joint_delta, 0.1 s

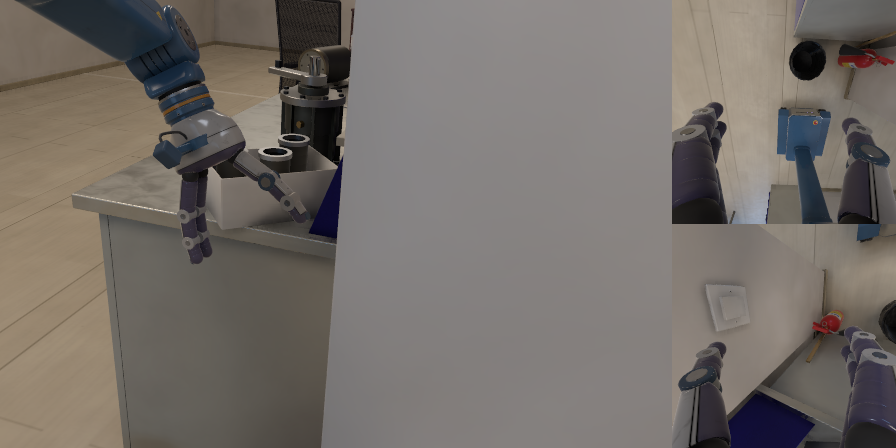R joints 130 -7 64 -26 -75 -75, 639 -286 984, -8 -50 -86, -1 86 -50, 126, tips 0 -75 146, 12 74 147, -12 74 147. L joints 135 0 51 0 -84 90, 663 225 1080, 0 0 -100, 0 -100 0, 126, tips 0 75 145, 12 -74 147, -12 -74 147. Torso joints 655. Camera 53 -548 1285, 88 23 -41, 28 -96 7

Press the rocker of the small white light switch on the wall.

R467483551410533581500t500500500i500500500m500500500 L499500500500499500500
